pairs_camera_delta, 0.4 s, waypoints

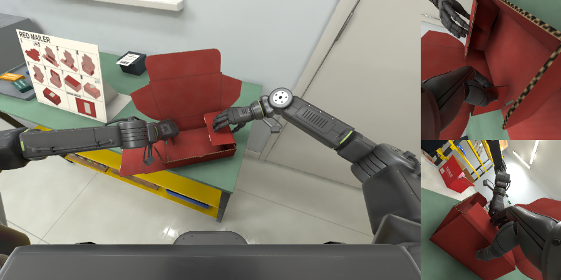R 54 -36 571, -47 45 76, -87 -7 -49, 67, tips 13 0 104, 18 80 105, 3 80 105, -10 79 102, -23 80 90. L -156 -14 598, -27 14 95, -87 38 -31, 0, tips 13 -34 104, 18 -44 106, 3 -43 105, -10 -42 102, -23 -41 91. Base. Head 0 54. Camera 1283, 0 -58 -81

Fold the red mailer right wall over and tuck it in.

R: position x=+1 y=+4 z=+5 rotation rx=+0.1 ry=+2.6 rz=-2.2 grip=-21 thumb thumb_x=+0 thumb_y=+6 thumb_z=+0 index index_x=+0 index_y=-6 index_z=+0 middle middle_x=+0 middle_y=-9 middle_z=-1 ring ring_x=+0 ring_y=-6 ring_z=+0 little little_x=+0 little_y=-6 little_z=+2 | L: position x=+0 y=+0 z=+1 rotation rx=-0.1 ry=+0.1 rz=+0.0 grip=+1 thumb thumb_x=+4 thumb_y=-33 thumb_z=-20 index index_x=-3 index_y=+25 index_z=-15 middle middle_x=+1 middle_y=+5 middle_z=-2 ring ring_x=+0 ring_y=+2 ring_z=+0 little little_x=+1 little_y=+2 little_z=-1 | base forward=+0 left=+0 turn_left=+0.0 | head pan=-0.1 tilt=+0.0
